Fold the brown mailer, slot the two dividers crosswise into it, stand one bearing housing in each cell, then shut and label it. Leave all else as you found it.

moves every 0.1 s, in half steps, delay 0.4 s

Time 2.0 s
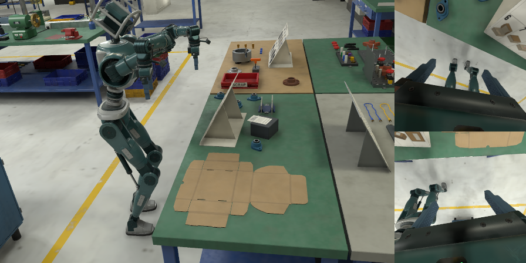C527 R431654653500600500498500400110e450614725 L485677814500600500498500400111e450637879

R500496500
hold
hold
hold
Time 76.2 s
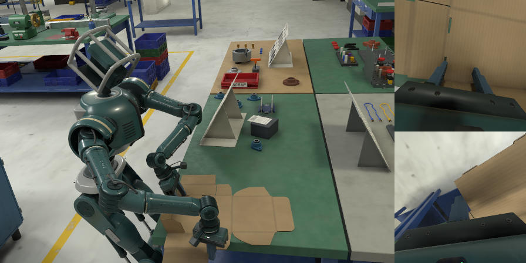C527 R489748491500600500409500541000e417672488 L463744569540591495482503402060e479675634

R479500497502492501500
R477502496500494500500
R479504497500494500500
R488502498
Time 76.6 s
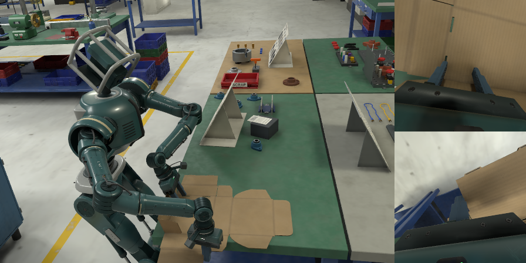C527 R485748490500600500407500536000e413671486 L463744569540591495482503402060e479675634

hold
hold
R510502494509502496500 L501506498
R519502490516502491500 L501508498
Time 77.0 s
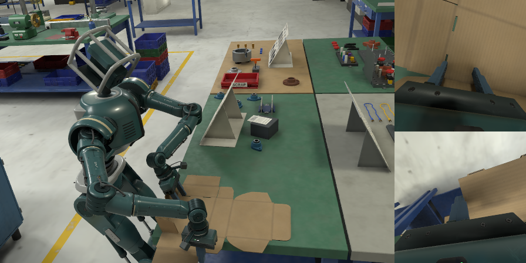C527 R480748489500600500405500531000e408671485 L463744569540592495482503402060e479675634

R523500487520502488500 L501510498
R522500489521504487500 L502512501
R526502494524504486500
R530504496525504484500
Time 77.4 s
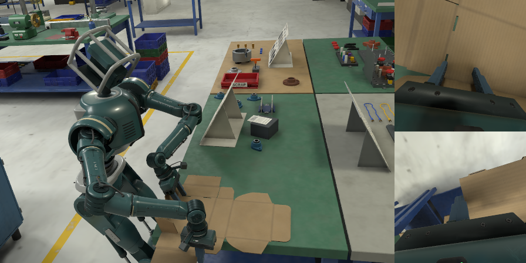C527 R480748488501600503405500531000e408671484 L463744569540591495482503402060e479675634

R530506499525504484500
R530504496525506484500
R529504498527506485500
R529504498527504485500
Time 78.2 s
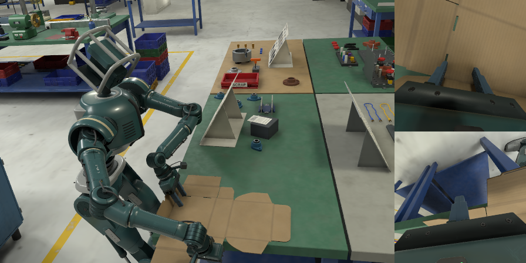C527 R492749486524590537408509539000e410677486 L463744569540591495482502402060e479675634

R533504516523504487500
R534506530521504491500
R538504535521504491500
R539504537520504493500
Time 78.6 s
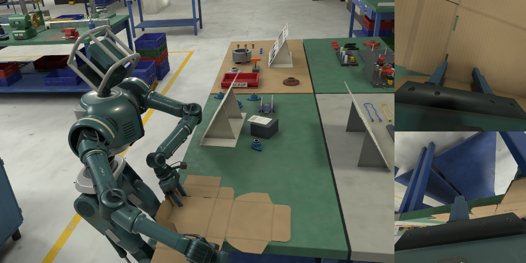C527 R498749486535577553410511543000e416683491 L463744569540591494482502402060e479675634

R534502542512502495500
R527500542
R513500526
hold
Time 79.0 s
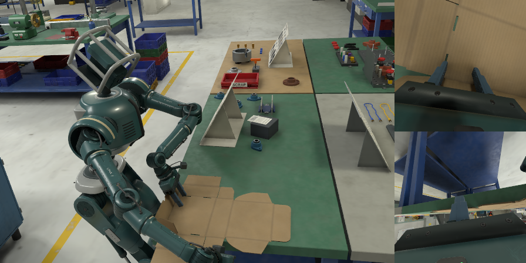C527 R505749491543564564413511548000e426689498 L463744569540591494482502402060e479675634

R502500501 L500512500
hold
R502500501
R503490504502500501500
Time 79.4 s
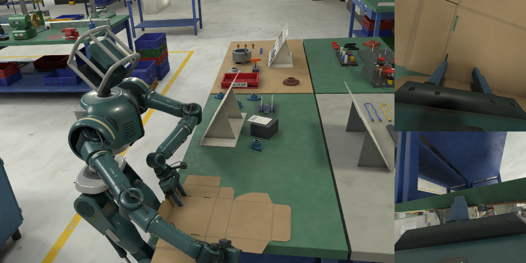C527 R511749499545559567413510549000e427691500 L463744569540591494482502402060e479675634

R502478505503500499500
R504472505
R503470506504498500500
R500468521508494502500
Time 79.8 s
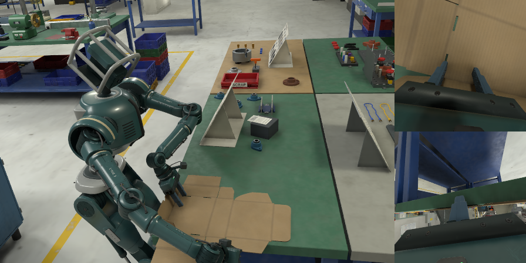C527 R511749499545559567414510549000e427690500 L463744569541591495482502402059e479675634

R492470535512490502500e493488492
R484472541515486501500
R478472540515482501500
R472468530512478502500
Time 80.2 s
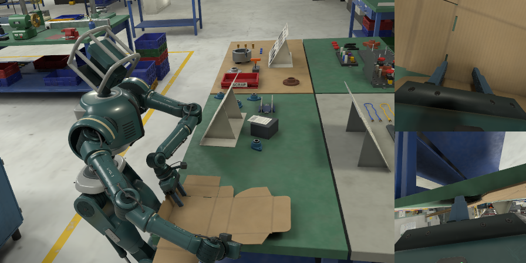C527 R512743501544558569413509549000e425688497 L463744569541591495483502402059e479675634

R468462521511476504500
R460460515509474505500
R455466512509472505500
R468482512505480503500
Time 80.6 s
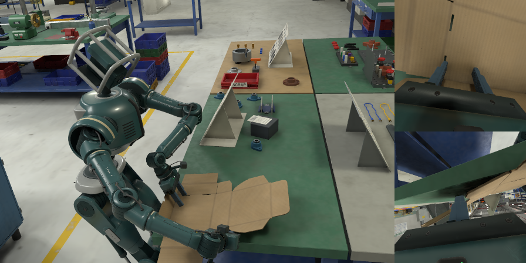C527 R508736509535551578408503539000e423687496 L463743569541591494483502402059e479675634

hold
R497500505502496501500
hold
hold
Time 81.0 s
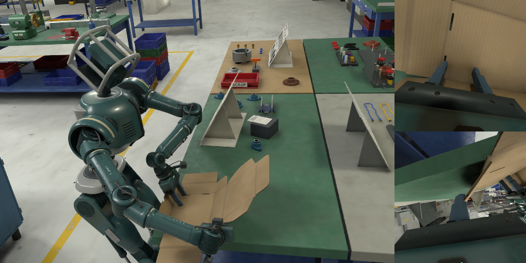C527 R500728510520548586403499523000e424684495 L463743569541591494482502402059e479675634

R503500504500490491500
R504500502500482484500
R507500499499478481500
R509498496497478480500
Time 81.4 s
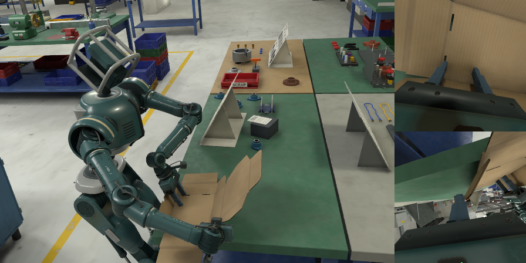C527 R499728511518548586402499522000e424684495 L463743569541591494482502402059e479675634

R510498494497480480500
R506498494499486486500e578486570 L502518501
R503498499e555488553
R501498503501498498500e521492521
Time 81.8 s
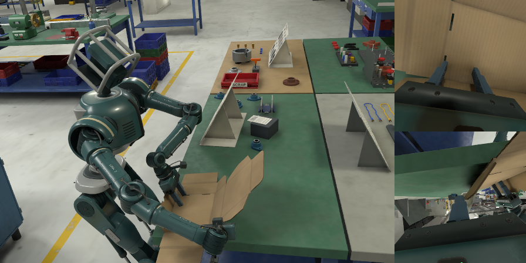C527 R500728510513547587401510509000e430684499 L463743569541591494482502402059e479675634

Re505496503
hold
hold
hold
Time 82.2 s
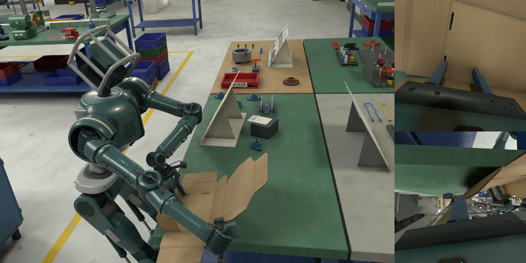C527 R501727510510547588402519501000e443681510 L463743569541591494482501402059e479675634

hold
hold
Re498492495
hold
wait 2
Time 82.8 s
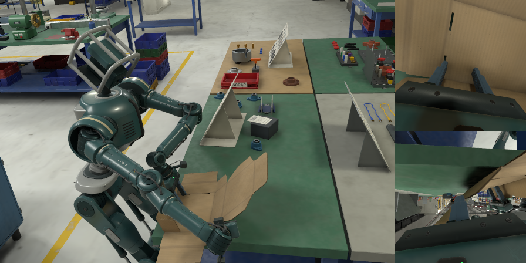C527 R501727510510547588402519501000e444681511 L463743569541591494482501402059e479675634

R501500498500494491500
R502496496498488478500
R503496495497486473500
R504494493498488474500
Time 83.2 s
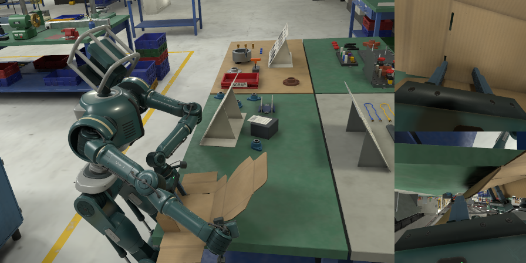C527 R501727510510547588402519501000e443680510 L463743569541591494482501402059e479675634

R506494494499490477500e487516495
R505494496499492477500e481526489
R503488495497492476500
R499476497496492477500
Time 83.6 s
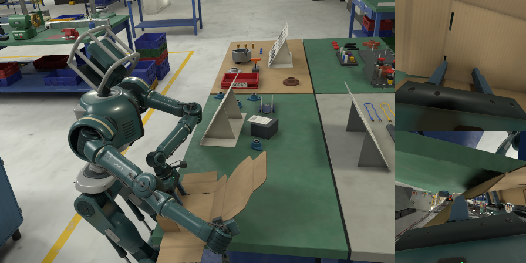C527 R501726509510548587406534492000e442681509 L463743569541591494482501402059e479675634

R493472501499494486500
R488470505499496497500
R476470510499498506500
R463472518498498512500e446524473
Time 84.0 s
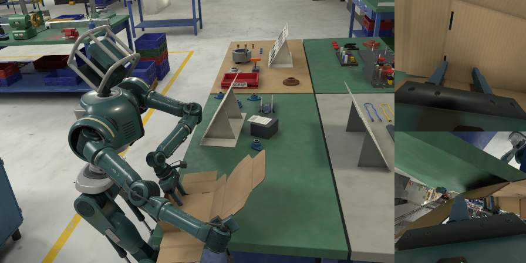C527 R502724508512548587415550485000e438686506 L463743569541591494482501402059e479675634

R465484517500498512500e456512476
Re481504489
R500500504
L502522501506500501500
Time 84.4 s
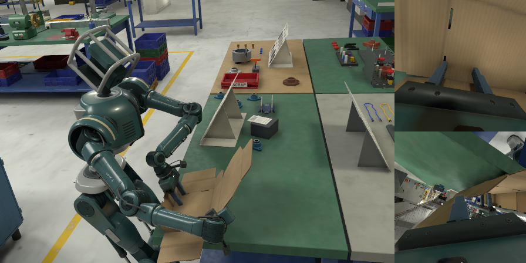C527 R498717510511550586416550482000e430692502 L463742569541591494482501402059e479675634

hold
hold
R506496510
R510486524501500503500e494498494
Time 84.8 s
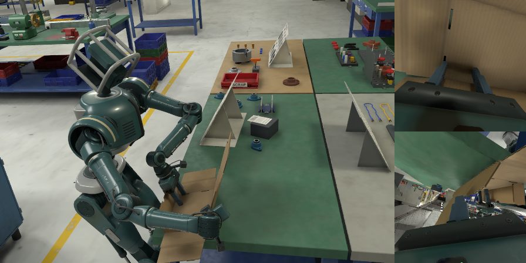C527 R494716511508550586414547481000e423694499 L463742569541591494483501402059e479675634

R501488530499500506500e486494488 L500524500
R487496527499498511500e480494487
R477508521499500513500e479500488
R475520516499502518500e477510492
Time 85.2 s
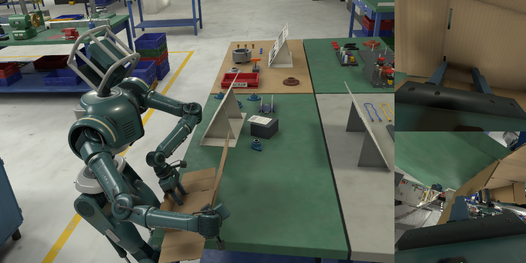C527 R494715513508550586414547481000e424694499 L463742569541591494483502401059e479675634

R476528514498504520500
R477536517496504520500
R479540521494504519500
R483544523491506520500
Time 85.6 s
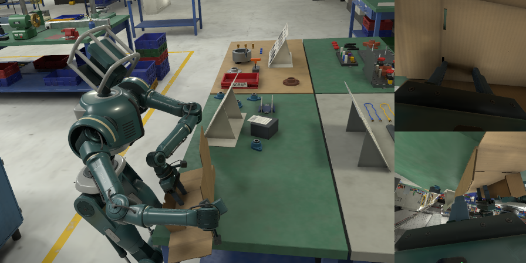C527 R491714516505553585410539481000e419692496 L464742569542591496484503401060e479674634

R486540526487508520500
R486536529485508519500
R490524526491506513500
R495512522
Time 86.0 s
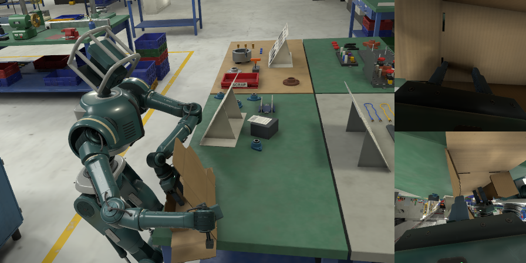C527 R486722518500558582404524483000e415694495 L464743569542591496484503401058e479675634

hold
hold
R495508509
R490512501
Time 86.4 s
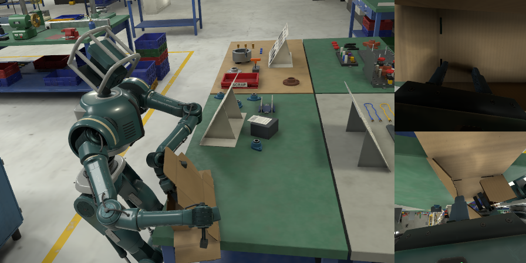C527 R484727520499566575402513488000e412695494 L463743569541591496483503401057e479675634

R487522499
R486526504
R490520506
R496514507501498503500
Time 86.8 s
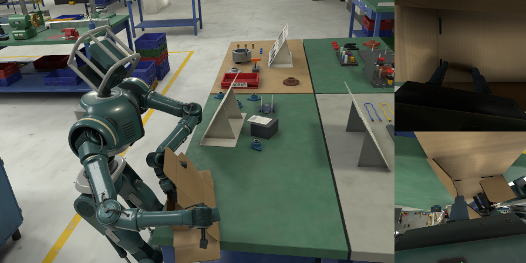C527 R484728520499566576402513488000e411695494 L463743569541591496483503402058e479675634

hold
hold
R512496502
R526482498
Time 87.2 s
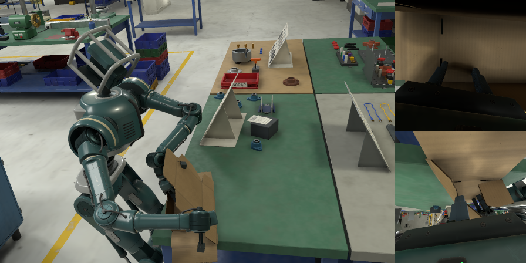C527 R482730519499565576402513488000e409696493 L463744569541591496482503402058e479675634

R539476496
R547478494
R553486495500506496500
R554490493500510491500
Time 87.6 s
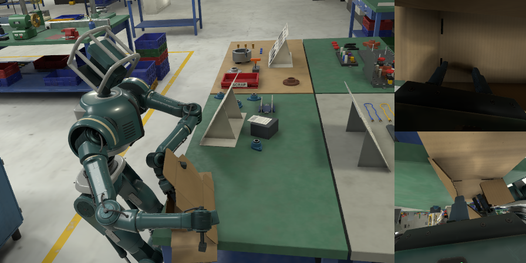C527 R484729519498565576402512487000e411696494 L463744569541591496482503402058e479675634

R552494488502508492500
R548496479500506496500
R538500457496510491500
R527502435493516487500
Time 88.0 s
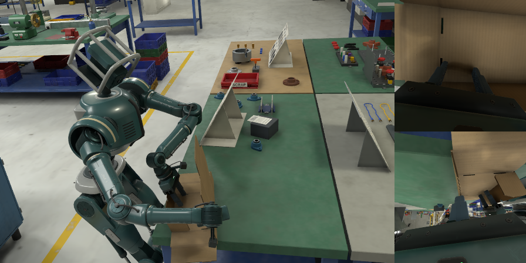C527 R493725518501565576402514490000e420693497 L463744569540591495482503402059e479675634

R515510431494512490500
R509514441
R506518451
R504512468
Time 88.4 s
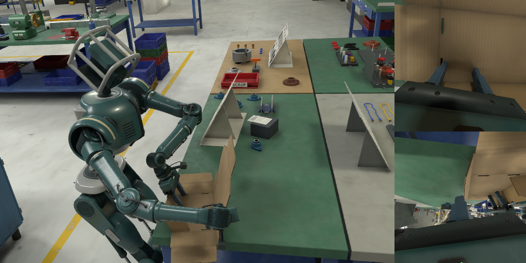C527 R502724511510566575402520496000e428690500 L463744569540591495482502402059e479675634

R501506487
hold
hold
hold
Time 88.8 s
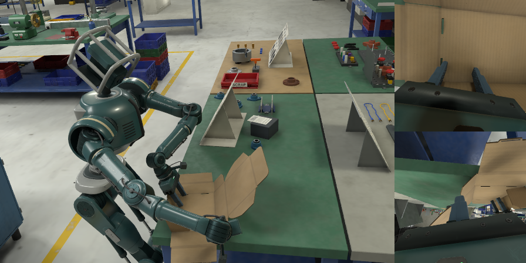C527 R504726499515566573403523499000e434683502 L463744569540591495482502402059e479675634

hold
R501504498
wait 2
R511522501495502493500
R520542504492504486500
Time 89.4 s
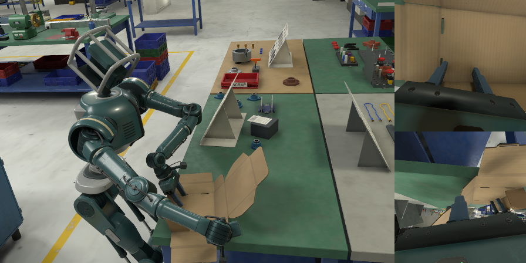C527 R504726499515567573403523499000e436681503 L463744569541591495482502402059e479675634

R521550507491506484500
R520548509491506484500
R516542513494504490500
R513532521
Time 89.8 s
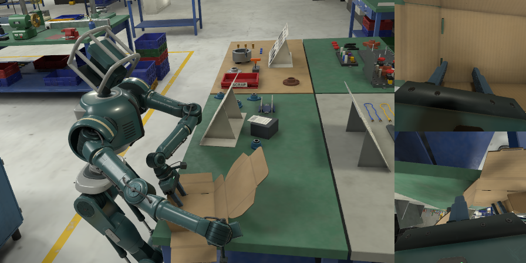C527 R505730499518568571404527499000e435683503 L463744569541591495482502402059e479675634

R511528526
R509524525
R506516515
hold
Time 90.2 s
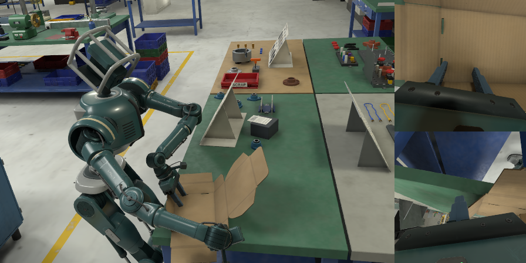C527 R509739502527570567406535501000e430690502 L463744569541591495482502402059e479675634

R500502500
hold
R501502498
hold
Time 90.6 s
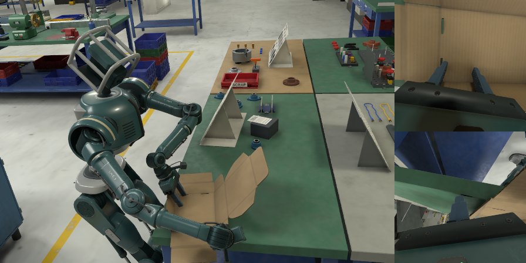C527 R511743506527570567406535501000e430693503 L463744569540591495482502402059e479675634

hold
R496498498
R489494499500498500500
R473480494499494497500
R458468493497488496500
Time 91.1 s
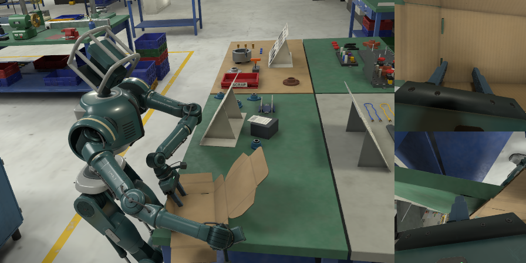C527 R510743506527570567407535501000e430693503 L463744569540591495482502402059e479675634

R453470499496484495500
R455480507496482495500
R458486511494482494500
R459486512495480493500
